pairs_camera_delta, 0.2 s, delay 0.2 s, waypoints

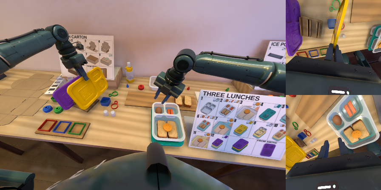R 81 18 500, -26 62 74, 81 55 -17, 30. L -307 -91 564, 19 74 64, 90 13 -41, 6. Base. Head 6 45. Camera 577, 0 -71 -70

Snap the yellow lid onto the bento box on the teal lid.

R: position x=-13 y=-31 z=+2 rotation rx=-12.2 ry=+24.5 rz=+37.6 | L: position x=+121 y=+31 z=-14 rotation rx=-9.0 ry=+15.1 rz=-17.4 grip=-6 | base forward=+0 left=+0 turn_left=+0.0
